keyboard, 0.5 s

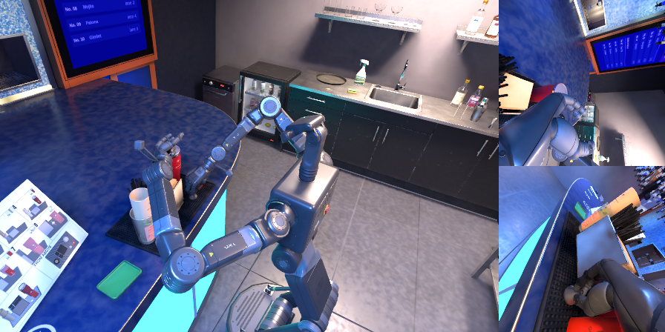R -196 905 1009, -28 95 10, -63 -10 -77, 1, tips 15 36 124, 24 53 126, 6 53 126, -10 41 60, -21 41 54. L -235 560 922, 46 -23 86, 70 -50 -51, 51, tips 15 -14 125, 23 -80 125, 7 -80 125, -10 -40 66, -21 -39 59. Base. Camera 948, 4 59 81, 100 -7 0

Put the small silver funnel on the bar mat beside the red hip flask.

R> z11 thumb 0 -9 0 index 1 11 0 middle 0 11 0 ring 0 0 1 little 0 0 1 L> x1
